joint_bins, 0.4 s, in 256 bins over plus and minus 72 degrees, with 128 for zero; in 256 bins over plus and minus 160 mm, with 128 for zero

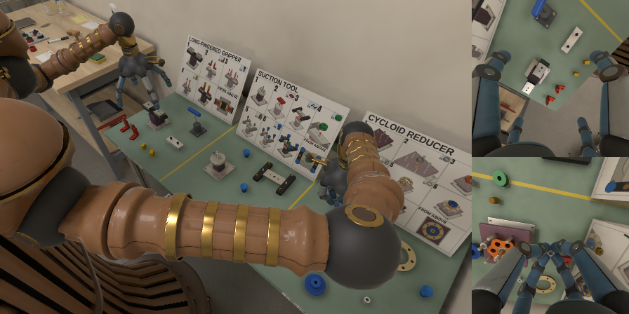R joints 50 90 -111 89 90 -68 64, 730 -349 95, 1 0 -100, 91 -42 1, 10, tips 0 -13 179, 15 0 179, 0 16 178, -15 0 179. L joints -89 -61 99 133 73 -115 126, 449 447 214, 0 0 -100, 0 -100 0, 195, tips 0 110 179, 110 0 179, 0 -110 179, -110 0 179. Torso joints 424. Base. Camera 184 -621 900, 37 57 -73, 81 -59 -6

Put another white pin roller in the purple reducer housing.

140 131 129 142 126 127 126 0 128 128 128 128 128 128 128 128 128 128 128 128 128 128 128 128 128 128 128 255 128 128 128 128 128 128 128 128 128 128 128 128 128 128 128 128
